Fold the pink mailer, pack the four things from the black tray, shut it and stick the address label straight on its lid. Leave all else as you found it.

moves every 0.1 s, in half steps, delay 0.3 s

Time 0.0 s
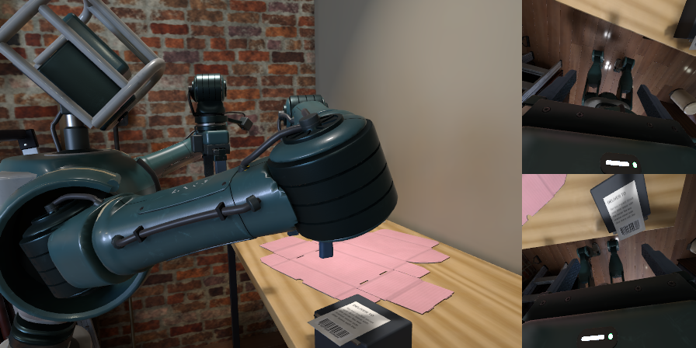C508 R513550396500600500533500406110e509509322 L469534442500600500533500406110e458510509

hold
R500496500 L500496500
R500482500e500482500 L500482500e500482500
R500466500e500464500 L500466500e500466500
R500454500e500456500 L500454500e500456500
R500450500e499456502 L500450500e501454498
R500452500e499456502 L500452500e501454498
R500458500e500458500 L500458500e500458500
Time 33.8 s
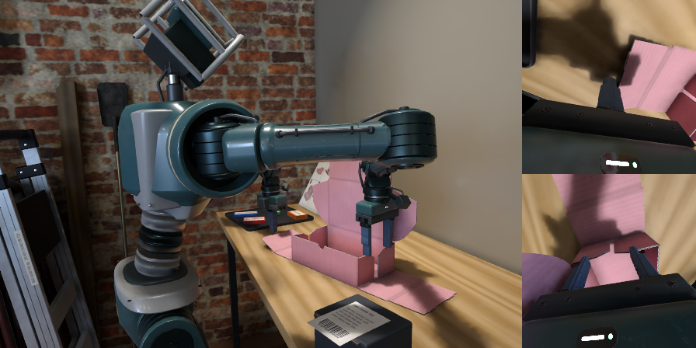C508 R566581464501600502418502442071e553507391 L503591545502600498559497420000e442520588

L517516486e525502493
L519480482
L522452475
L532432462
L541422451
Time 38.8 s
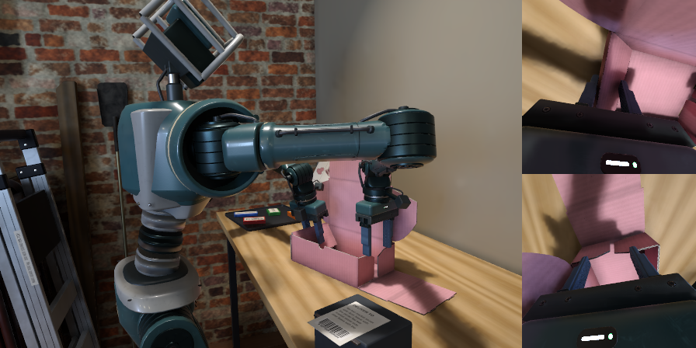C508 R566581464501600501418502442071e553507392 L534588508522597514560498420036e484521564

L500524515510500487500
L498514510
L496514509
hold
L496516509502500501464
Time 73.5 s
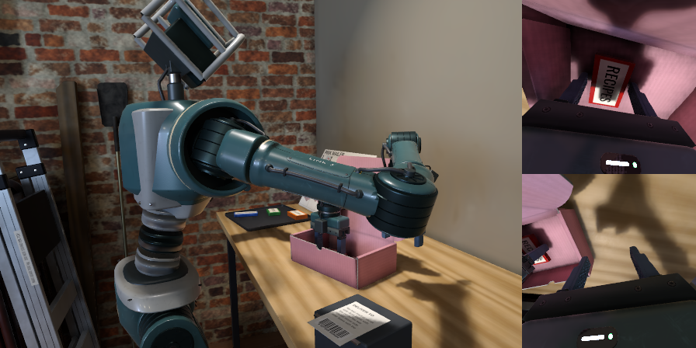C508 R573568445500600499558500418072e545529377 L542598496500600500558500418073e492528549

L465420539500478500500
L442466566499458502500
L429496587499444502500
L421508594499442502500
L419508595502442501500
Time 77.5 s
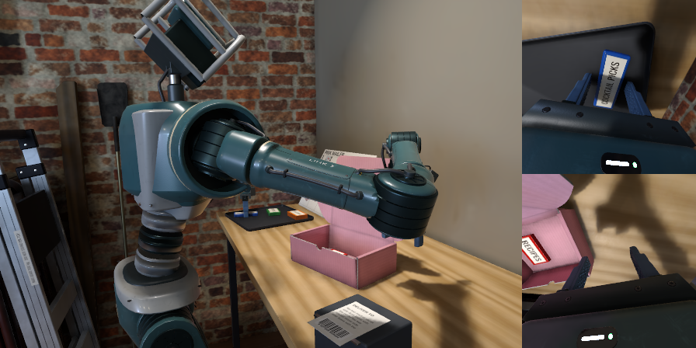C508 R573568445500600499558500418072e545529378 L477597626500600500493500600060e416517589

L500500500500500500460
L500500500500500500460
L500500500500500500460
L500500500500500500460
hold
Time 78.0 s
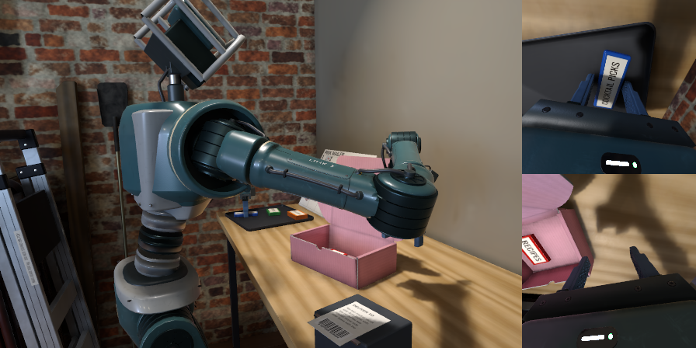C508 R573568445500600499558500418072e545529378 L477597626500600500493500600046e416517589

L500498500
L502484501
L502468501
L498448499
L496436498
L499456497
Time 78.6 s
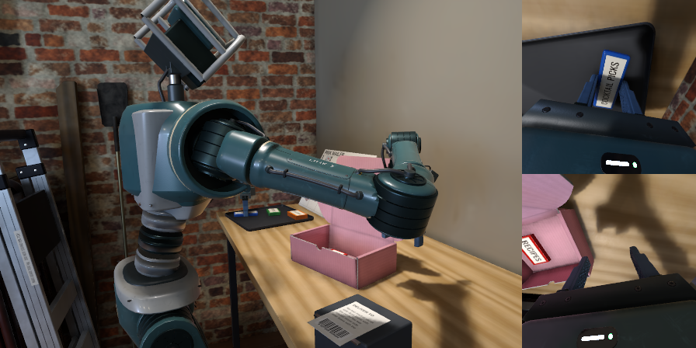C508 R573568445500600499558500418072e545529378 L477596626500600500493500600039e416517589

hold
L500500500
hold
L501496492500504500500
L514480447500524500500
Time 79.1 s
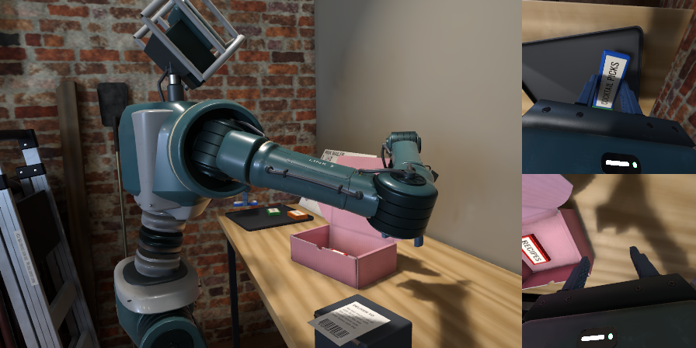C508 R573568445500600499558500418072e545529378 L476585626500600500493500600039e413514589

L526464400500546500500
L530458382500554500500
L528460381497556501500
L527464383497556501500
L532466378497558501500
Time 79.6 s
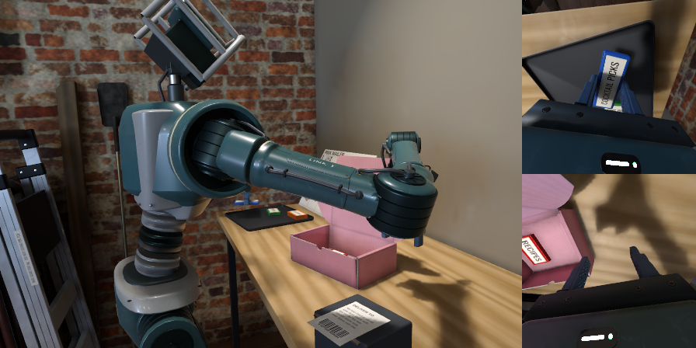C508 R573568445500600499558500418072e545529378 L479581615500600500510500599039e410513589

L532464377500556500500e532492507
L534460373500556500500
L534458373497558501500
L534460373497558501500
L540468375500558500500
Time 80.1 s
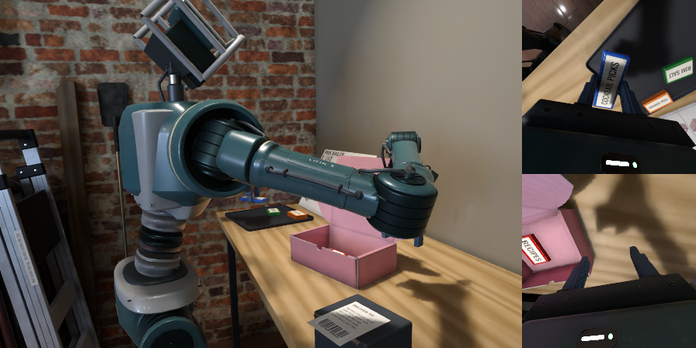C508 R573568445500600499558500418072e545529378 L487571582500600500560500580039e413512589

L547478379500558500500e612494494
L558488383497556501500e625490483
L567496387497556501500
L575504393498554499500
L580510402499552497500
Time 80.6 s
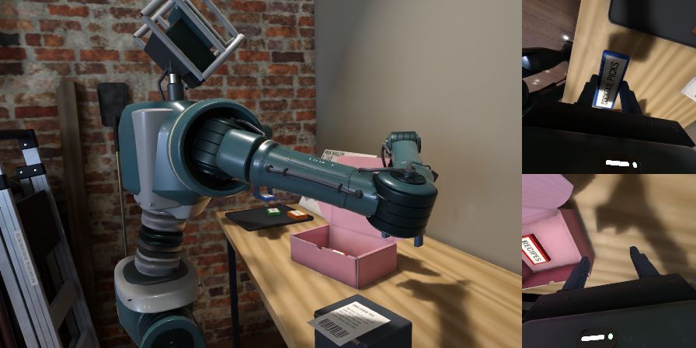C508 R573568445500600499558500418072e545529378 L497562548500600501593500537039e436511590

L585516402500554500500
L584518404500552500500
L584520404499552497500
L586522404499552497500
L589518402498552499500
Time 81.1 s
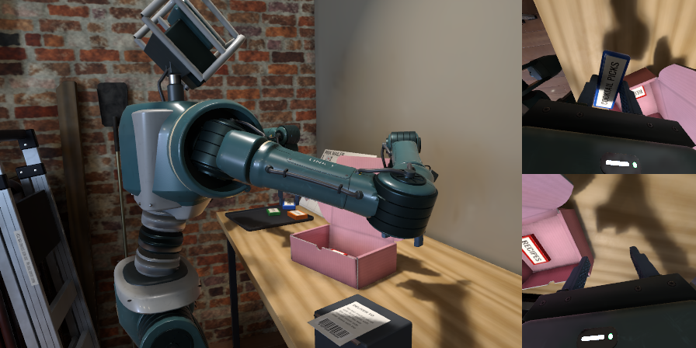C508 R573568445500600499558500418072e545529378 L518563520499600500599501486039e471512577

L591516402498552499500
L589518402499554497500
L581526409499550497500
L564550430499538497500
L542578455499524497500
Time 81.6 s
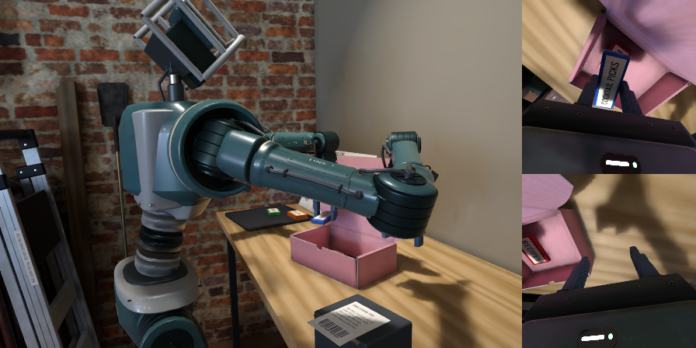C508 R573568445500600499558500418072e545529378 L541568493498600500580501440039e495514550

L521600481499512497500
L507606499
L501584507
L500554504
L501526503
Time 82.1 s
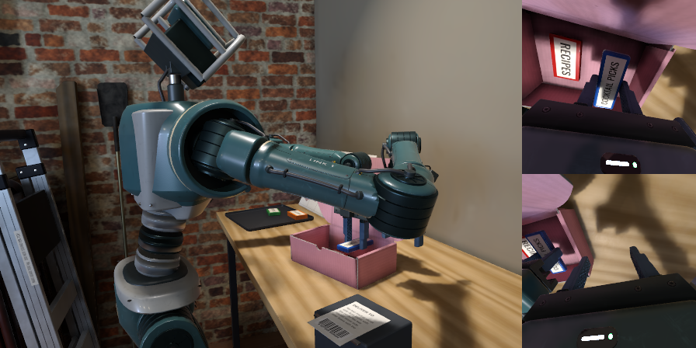C508 R573568445500600499558500418072e545529378 L555584476499600500558501418039e502522527

hold
hold
hold
hold
L500500500500500500539
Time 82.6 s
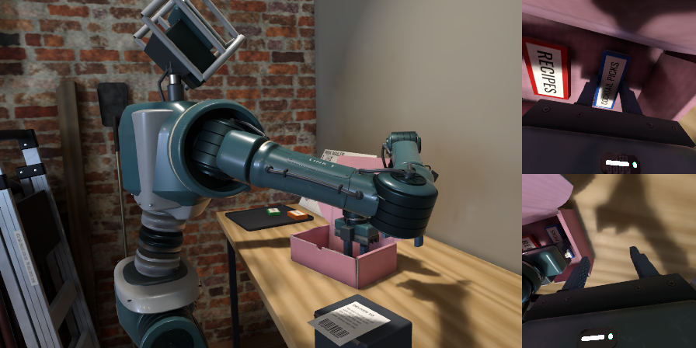C508 R573568445500600499558500418072e545529378 L556598477500600500558500418039e501528525

hold
hold
hold
hold
hold
L500490500
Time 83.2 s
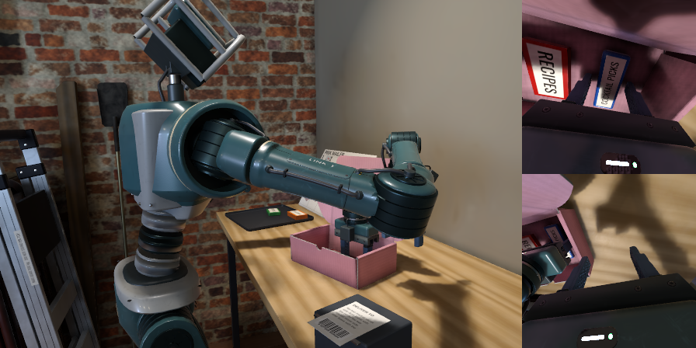C508 R573568445500600499558500418072e545529378 L556598477500600500558500418065e501528525

L500444496
L498398495
L485384504500496500500
L468392523502490501500
L443426556502480501500
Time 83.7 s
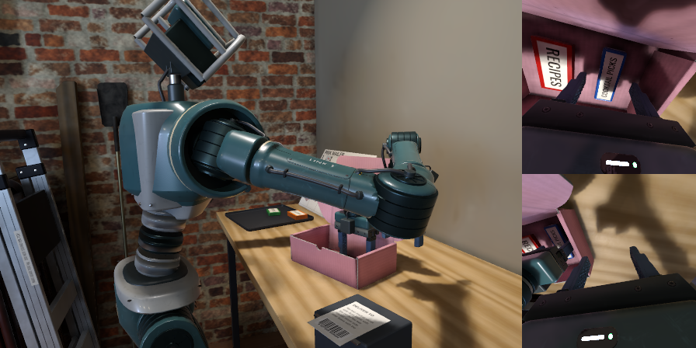C508 R573568445500600499558500418072e545529378 L556589476500600500558500418078e501526526

L424458584499472502500
L419476600499470502500
L420480602499470502500
L420478602499468502500
L418476606499468502500
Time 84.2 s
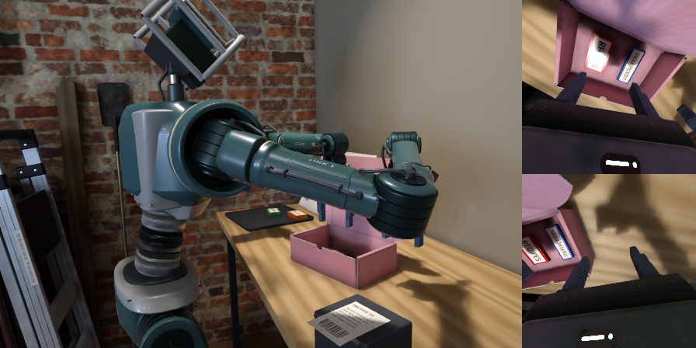C508 R573568445500600500558500418072e545529377 L542568490501600500571500429078e497513545

L417480605501468503500
L417484603501468503500
L427492606501468503500
L442500612499466502500
L465508620499466502500
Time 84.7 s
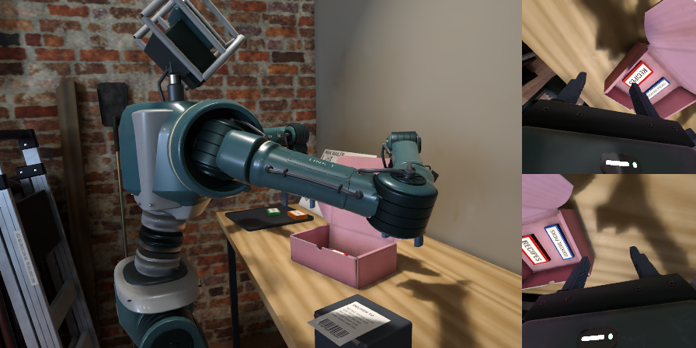C508 R573568445500600500558500418072e545529377 L520562518500600500588500453078e475511573

L489512624499468502500
L513522628501468503500
L531530629502470501500
L537532624502472501500
L538530617502472501500
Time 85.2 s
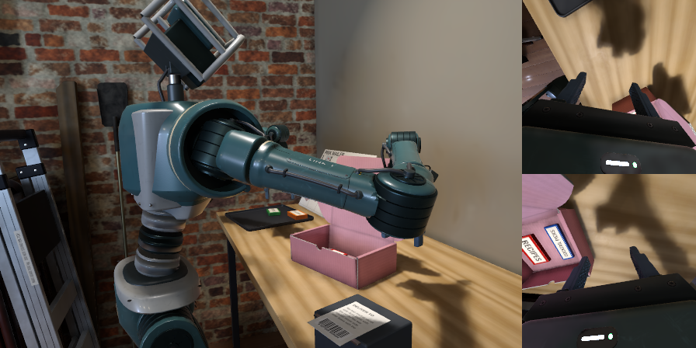C508 R573568445500600500558500418072e545529378 L510563549500600499598500482078e448511588

L541532616501472498500
L542536617501472498500e527506492
L544536618502472501500
L543534615502474501500
L539532600503476499500
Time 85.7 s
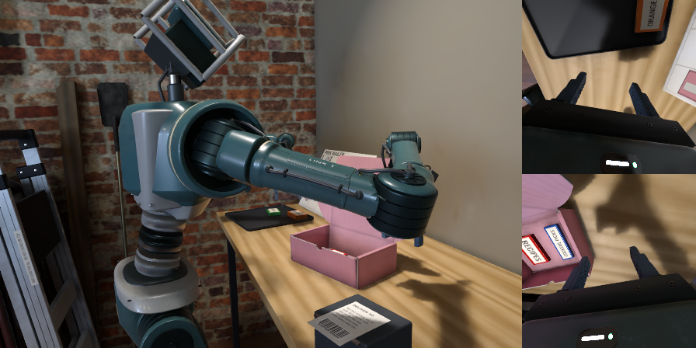C508 R573568445500600499558500418072e545529378 L520571582500600499600501509078e445514588

L532528582503480499500
L526526570503484499500
L518516543503490499500
hold
hold
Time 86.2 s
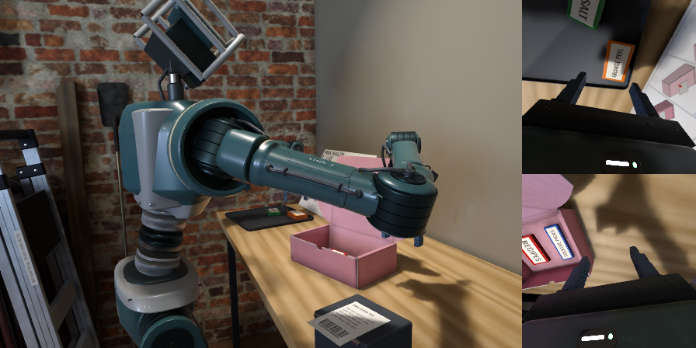C508 R573568445500600499558500418072e545529378 L530580610499600499595501531078e460517582

hold
L497534503
L493564506
L494568504
L496552500
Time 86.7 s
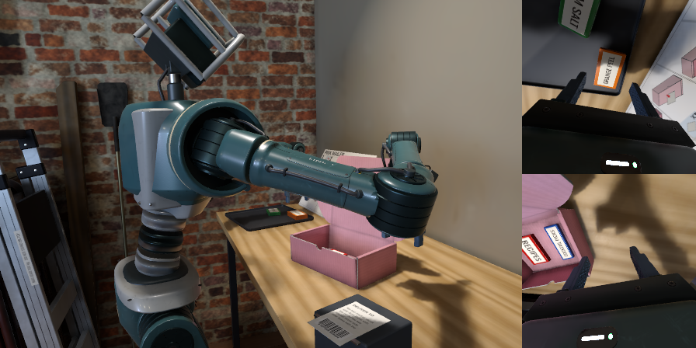C508 R573568445500600499558500418072e545529378 L532582613500600500594500534078e466518579

L491530496
L484512493
L477504492
L476504490
L486510492
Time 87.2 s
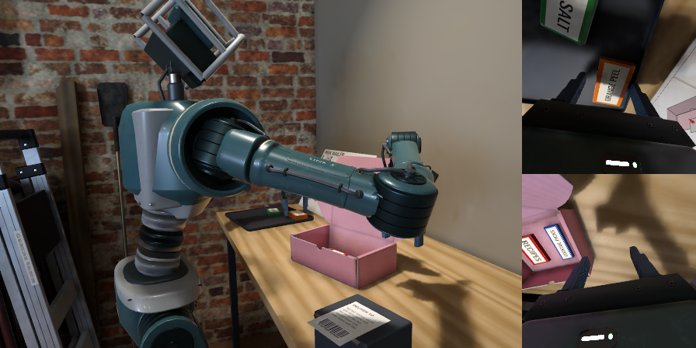C508 R573568445500600499558500418072e545529378 L529595613499600500594501534078e466525578

L497512497
L503508499
hold
L500500500
hold
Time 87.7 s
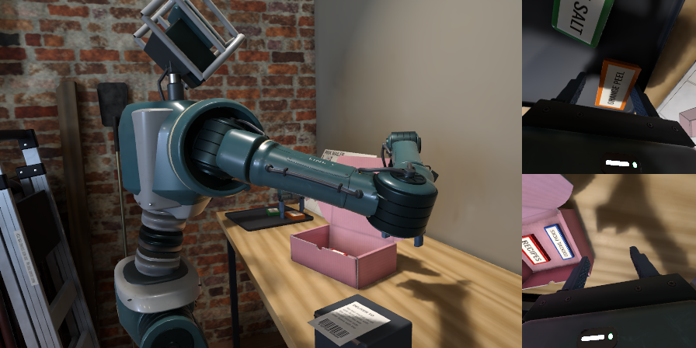C508 R573568445500600499558500418072e545529378 L526597612499600500594501534078e460525581

L500500500500500500460
L500500500500500500460
L500500500500500500460
L500500500500500500460
L500500500500500500460
L500500500500500500490
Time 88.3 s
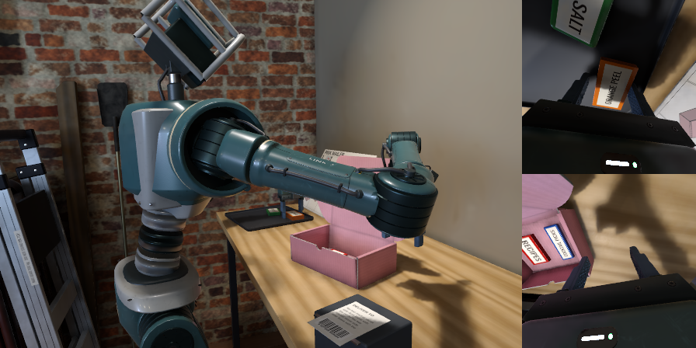C508 R573568445500600499558500418072e545529378 L526598612499600500594501534063e460525581

L500498500500500500490
L498484499500500500490
L498466499500500500490
L499446502
L500436500
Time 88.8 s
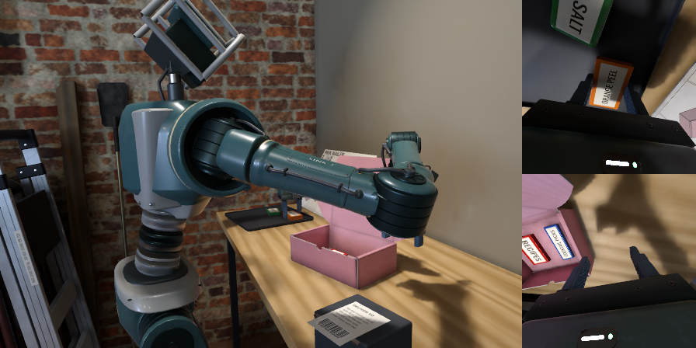C508 R573568445500600499558500418072e545529378 L526597612499600500594501534053e460525581

L500456500
hold
L500500500
L500500500
L499498493500502500500
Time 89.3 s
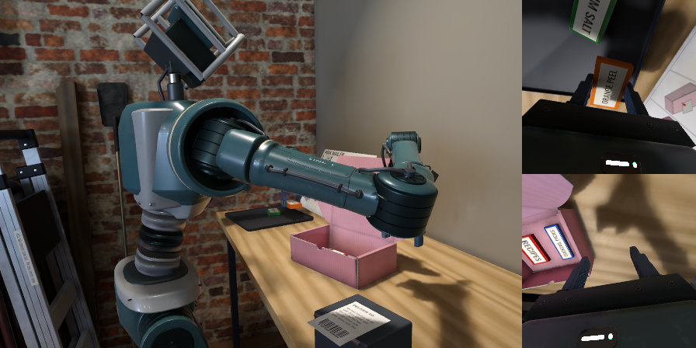C508 R573568445500600500558500418072e545529378 L525585612499600500594501534052e457520583

L495492452500518500500
L488486407500536500500
L483482385500544500500
L481482378498546499500
L482480376497548501500
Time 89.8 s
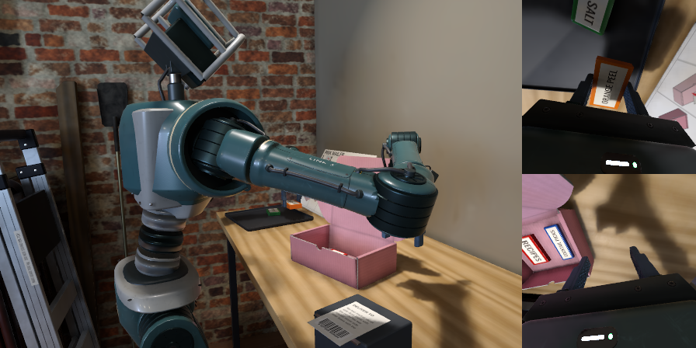C508 R573568445500600499558500418072e545529378 L525584605499600501597500525052e455519585

L482478376497548501500
L486480378499546502500e504490500
L488482374499546502500e519492495
L489480377499546502500e529490493
L490478380497548501500e538494488
